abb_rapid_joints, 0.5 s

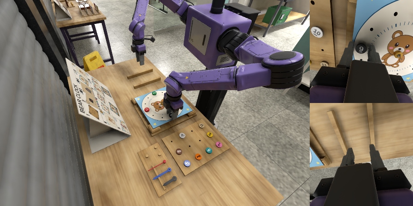R joints 130 28 48 109 99 74 -149, 459 -107 134, 0 0 -100, 17 -99 0, 40. L joints 135 68 29 124 -65 -78 78, 409 307 51, 0 0 -100, 17 -99 0, 37. Torso joints 730. Base. Camera 636 738 646, -21 -65 -73, -95 32 -2
T_ROB_R: MoveAbsJ [130.1,27.5,48.3,109.0,99.4,73.9,-149.3], vmax, fine, tool0;
T_ROB_R: g_MoveTo 40.0;
T_ROB_L: MoveAbsJ [134.7,67.6,28.8,123.5,-64.8,-77.9,78.3], vmax, fine, tool0;
T_ROB_L: g_MoveTo 37.2;
Set_torso [729.7];
Set_base [0.0,0.0,0.0];

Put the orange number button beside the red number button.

T_ROB_R: MoveAbsJ [130.0,27.4,48.3,108.9,99.4,73.9,-149.3], vmax, fine, tool0;
T_ROB_L: MoveAbsJ [149.2,83.8,22.3,122.1,-61.3,-95.5,71.3], vmax, fine, tool0;
Set_base [0.2,0.0,0.0];
